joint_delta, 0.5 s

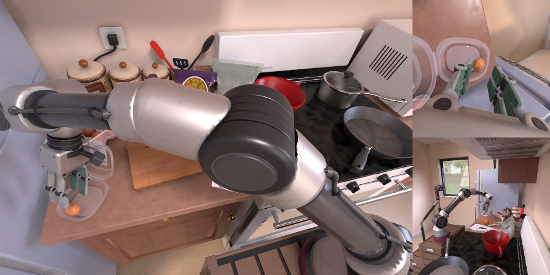R joints -60 47 58 25 72 1, 586 566 84, -32 26 -91, -71 56 41, 41. Camera 291 320 584, 61 -22 -76, -25 -96 7

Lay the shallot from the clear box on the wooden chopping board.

R498514498510503453500
